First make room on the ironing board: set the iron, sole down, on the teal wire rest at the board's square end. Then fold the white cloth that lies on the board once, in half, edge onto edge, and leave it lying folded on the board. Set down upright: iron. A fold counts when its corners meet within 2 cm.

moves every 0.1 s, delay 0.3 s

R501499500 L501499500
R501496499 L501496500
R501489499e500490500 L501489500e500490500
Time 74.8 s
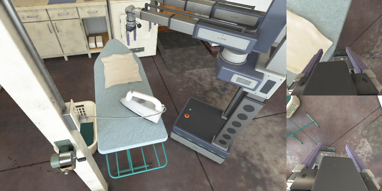C547 R524676632500600500553500585080e545613618 L479676559500600500553500585080e500613546

R500480499e500482500 L501480499e500482500
R500472500e500477500 L501472499e500477500
R501468500e500475500 L501468499e500475500
R501468499e501475500 L500468500e500475500
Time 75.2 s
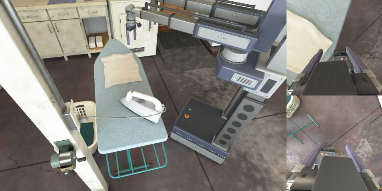C547 R524673631500600500553500585080e545610618 L479673559500600500553500585080e500610546

R501470499e501476500 L500470500e500476500
R501477499e500478500 L501477499e500478500
R501486500 L501486499
hold
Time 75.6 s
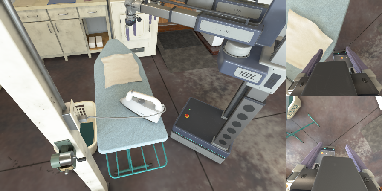C547 R524663631500600500553500585080e545600618 L479663559500600500553500585080e500600546

hold
hold
hold
L501499498500499500500
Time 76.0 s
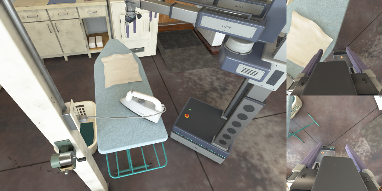C547 R524659632500600500553500585080e545596618 L479659559500600500553500585080e500596546

L502499490500494500500
L504499480500489500500
L506499469500482500500
L508499461500476500500
L509499451500470500500
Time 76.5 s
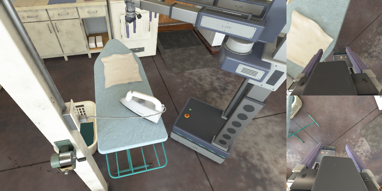C547 R524660632500600500553500585080e545597618 L479660557500600500549500587080e501597543

L510499445500467500500
L510499441500465500500
L510499440500464500500
L510499440500464500500
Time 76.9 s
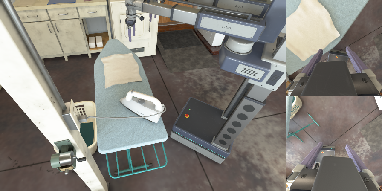C547 R524660632500600500553500585080e545597618 L482659540500600500516500599080e505597526

L510499440499464500494
L510499441499464500500
L510499441499464500489
L510499440500464500500
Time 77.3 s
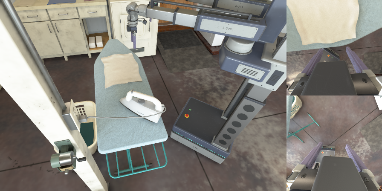C547 R524659632500600500553500585080e545597618 L486659517500600501467500595080e510597505

L510499440500464500496
L510499441500464500500
L510499441499464500496
L510499441499464500500
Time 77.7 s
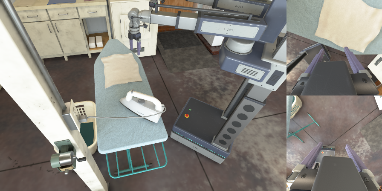C547 R524659631500600500553500585080e545597618 L489659493500600500426500568065e514597485

L510499441499464500500
L510499441499464500500
L510499441499464500500
L510499441500464500500
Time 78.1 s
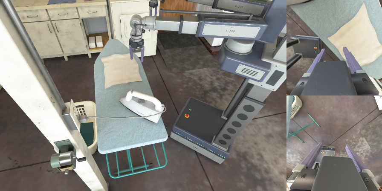C547 R524659631500600500553500585080e545597618 L493659470500600500403500524061e518597466

L510499441500464500500
L510499441499464500500
L511499441499464500500
L510499442499465500500
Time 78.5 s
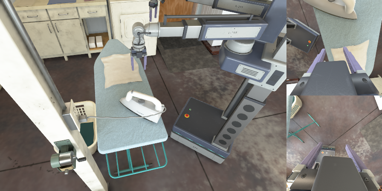C547 R524659631500600500553500585080e545597618 L497659446500600501403501475061e522597446

L510499442500465500500
L509499448500468500500
L508499455499472500500
L506499464499478500500
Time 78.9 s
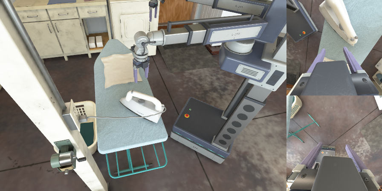C547 R524659631500600500553500585080e545597618 L500659423500600500427500432061e525597427

L505499473499484500500
L503499485499491500500
L502499495
hold
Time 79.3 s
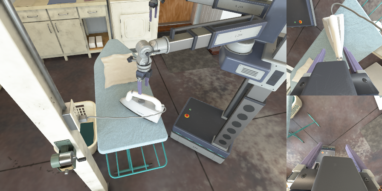C547 R524659631500600500553500585080e545597618 L503659406500600501456501410061e526597414

L501499500500500500500
hold
hold
hold
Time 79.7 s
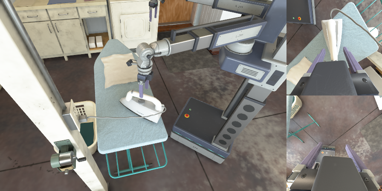C547 R524659631500600500553500585080e545597618 L503659403500600500460500408061e526597413

R500502500 L501501501
R500508500e500509500 L501508501e500509500
R501517500e500517500 L501516501e500517500
R501525500e501522500 L500524500e500522500
R501529501e500525500 L500529500e500525500
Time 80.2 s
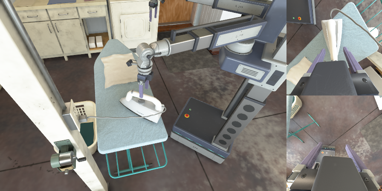C547 R524660631500600500553500585080e545597618 L503660403500600500461500408061e526597413

R500530501e500524500 L500530500e500524500
R501528500e500524500 L501528501e501524500
R501523500e500524500 L501523501e501524500
R501514500e500515500 Le501515500
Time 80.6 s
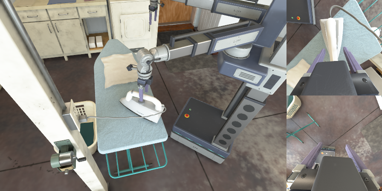C547 R524669631500600500553500585080e545607618 L503669403500600500460500408061e526607413

Re500505500
L501498500
hold
hold
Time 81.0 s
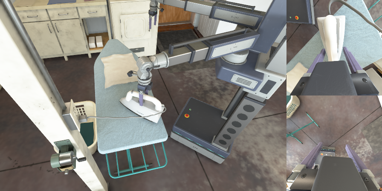C547 R524677631500600500553500585080e545614618 L503677404500600500460500408061e526614413

hold
L500498500500500500460
L500498500500500500460
L501499500500500500460
hold
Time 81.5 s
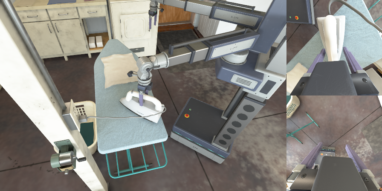C547 R524676631500600500553500585080e545614618 L503676403500600500460500408061e526614413

L501498501500500500460
L500498501500500500460
L499499499500500501466
R500499500
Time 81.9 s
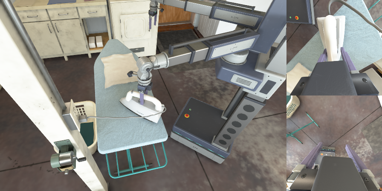C547 R524676631500600500553500585080e545614618 L504676404501600500460500408034e526614413

hold
hold
R501497500 L501497498
R501491500e500492500 L501491498e500492499
R501483500e500484500 L501482500e500484500
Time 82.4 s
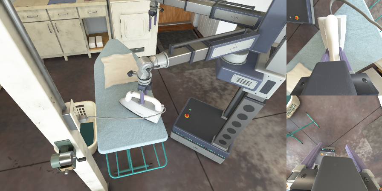C547 R524676631500600500553500585080e545614618 L503676404500600500460500408029e526614414

R502478501e500480500 L501477502e500480501
R502482501e500483500 L502477502e500483500
Re500492500 L501486501e501492500
Le500499500
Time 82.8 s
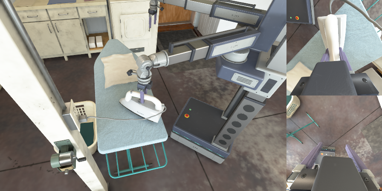C547 R524671631500600500553500585080e545609618 L503672403500600500460500408029e526609413

R501501501
hold
hold
L500495498500503501500
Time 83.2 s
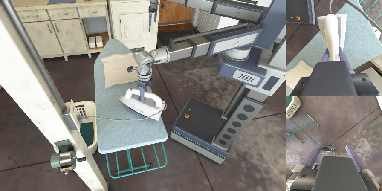C547 R524669631500600500553500585080e545606618 L503669403500600500460500408029e527606413

L500495495500505501500
L499496491500508501500
L500496490500510501500
L499495489500512501500
L499495487500513500500
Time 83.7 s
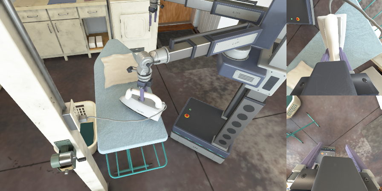C547 R524669631500600500553500585080e545606618 L503669402500600500456500410029e526606412

L498495485500515500500
L498496483500517501500
L498495481500518501500
L498495480500519501500
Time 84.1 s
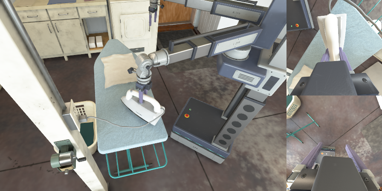C547 R524669631500600500553500585080e545606618 L502669397500600500441501419029e525606407

L497495480499520501500
L497495480499520501500
L498495480500520500500
L498495480500520500500
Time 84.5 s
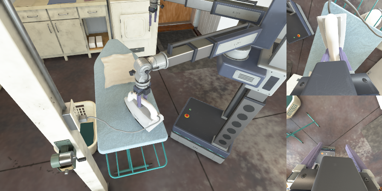C547 R524669631500600500553500585080e545606618 L501669389500600500423500437029e523606400

L497495480500519501500
L497495480500519501500
L498495480500520500500
L498495480500520500500
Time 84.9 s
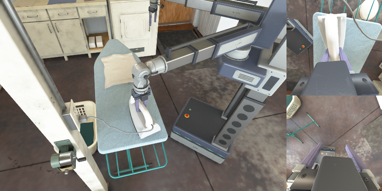C547 R524669631500600500553500585080e545606618 L499669382500600500409500458029e521606394

L497495480500520501500
L497495479500520501500
L498495480500520500500
L498495480501520500500
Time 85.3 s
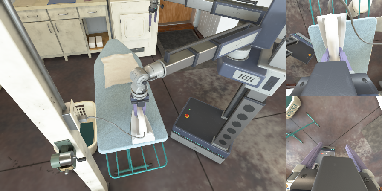C547 R524669631500600500553500585080e545606618 L498669372500600500401500487029e519606385

L498495480501520500500
L497495480500520501500
L497495480500520501500
L497495480500520500500
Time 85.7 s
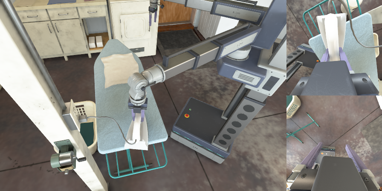C547 R524669631500600500553500585080e545606618 L496669364500600500401500516029e517606377

L498495480500520500500
L498495480500519500500
L498495480500519500500
L497495480500520500500
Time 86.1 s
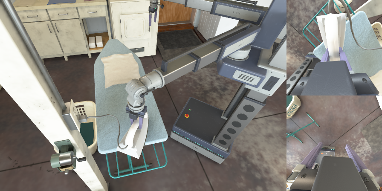C547 R524669631500600500553500585080e545606618 L495669357500600500408500539029e515606372

L497495480500520500500
L498495480501520500500
L498495480501520500500
L498495481500520500500
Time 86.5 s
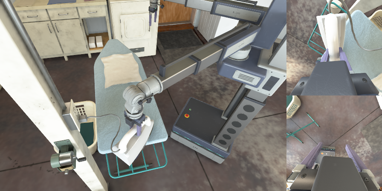C547 R524669631500600500553500585080e545606618 L493669348500600500422500563029e513606364

L497495481500519500500
L498495482500517500500
L498495484500516500500
L499495486500514500500
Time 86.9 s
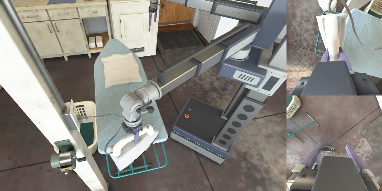C547 R524669631500600500553500585080e545606618 L492669339500600500446500584029e511606355

L499495488500513500500
L499495489501511500500
L499495492500509500500
L500495494500507500500
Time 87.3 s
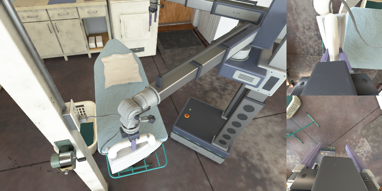C547 R524669631500600500553500585080e545606618 L490670332500600500466500594029e509606349

L501495497
hold
L501495501500500499500
hold
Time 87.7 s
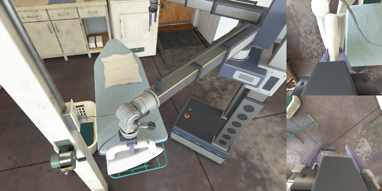C547 R524669631500600500553500585080e546606618 L490670329500600500477500597029e509606346

hold
R501503501 L502497501
R501509501e500509499 L502503501e501509499
R501519501e500517499 L502513501e500517499
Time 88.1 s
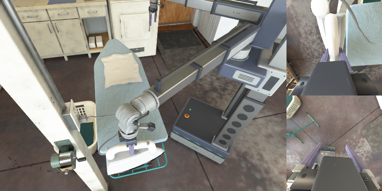C547 R524669631500600500553500585080e545606618 L490670329500600500478500597029e508606346

R501527501e500524499 L501521501e500524499
R501528501e500525499 L501522501e500525499
R501525501e500524499 L501519501e500524499
R501517501e500518499 L501511501e500518499
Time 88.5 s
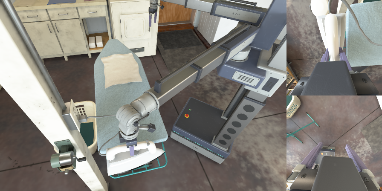C547 R524673631500600500553500585080e545612618 L490674329500600500478500597029e509612346

R501508501e500509499 Le500509499
Re500504499 Le502504500
Re500504499 L501498500500501500500e501504500
Re500505500 Le500505500
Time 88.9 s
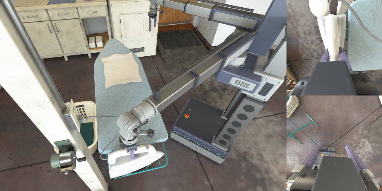C547 R524681631500600500553500585080e545618618 L490681329501600500477500597029e508618346

Re500505500 Le500505500
Re500505500 Le500505500
Re500505499 Le500505500
Re500505499 L501502501500500500523e500505500
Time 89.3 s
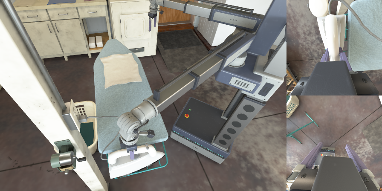C547 R524681631500600500553500585080e545618618 L490681328500600500478500598029e508618345

hold
hold
L502501501500500500500
hold
hold
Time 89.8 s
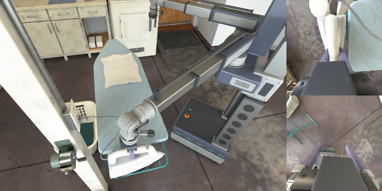C547 R524682632500600500553500585080e545619618 L490681329500600500478500598031e508619345

hold
hold
hold
hold
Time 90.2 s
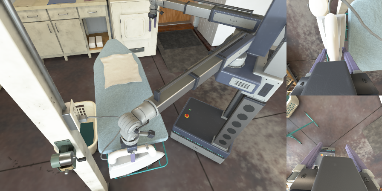C547 R524682631500600500553500585080e545619618 L490682329500600500478500598052e509619346

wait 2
R501496501e500496500 L500495501e499496500
R501488501e500489500 L500487501e499489500
R501479501e500481500 L501478501e499481500
R501472500e500476500 L501471500e500476499
R501470500e500475500 L501469500e500475499
R501471500e500475500 L501470500e500475499
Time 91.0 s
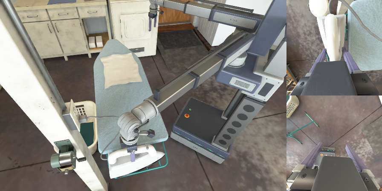C547 R524679631500600500553500585080e545615618 L490679329500600500478500598052e509615346

R500475501e500476500 L501474501e500476500
R500484501e500484500 L501483501e500484500
R501493501
hold
